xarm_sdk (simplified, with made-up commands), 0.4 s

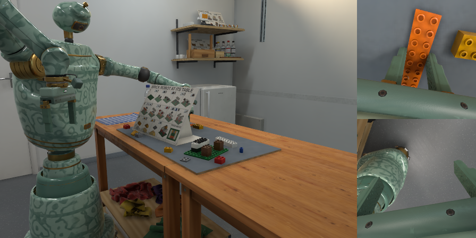R 294 -373 205, 0 0 -100, 0 -100 0, 110. L 546 475 22, 1 -1 -100, 68 -73 1, 31. Base. Camera 836 -1106 386, -20 96 -20, 98 21 -1
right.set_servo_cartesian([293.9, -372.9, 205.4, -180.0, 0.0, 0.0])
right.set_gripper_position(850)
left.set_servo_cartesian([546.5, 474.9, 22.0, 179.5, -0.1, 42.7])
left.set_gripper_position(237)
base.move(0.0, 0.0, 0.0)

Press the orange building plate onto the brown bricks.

right.set_servo_cartesian([294.2, -372.9, 205.4, -180.0, 0.0, 0.0])
left.set_servo_cartesian([546.1, 474.7, 34.4, 179.3, -0.1, 42.8])
left.set_gripper_position(165)
base.move(-0.1, 0.2, 0.0)
